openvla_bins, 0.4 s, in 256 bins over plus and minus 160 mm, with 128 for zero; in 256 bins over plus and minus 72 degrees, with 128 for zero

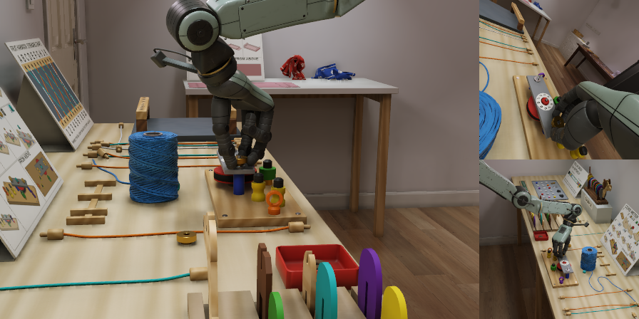R -2 -4 1127, -1 98 21, 70 -15 70, 18, tips 18 38 148, 31 75 149, 7 75 149, -14 52 67. Camera 318, 1 -98 -21

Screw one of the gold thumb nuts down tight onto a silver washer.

128 128 128 128 128 128 56 125 109 133 129 140 131 128 137 130 128 128 128
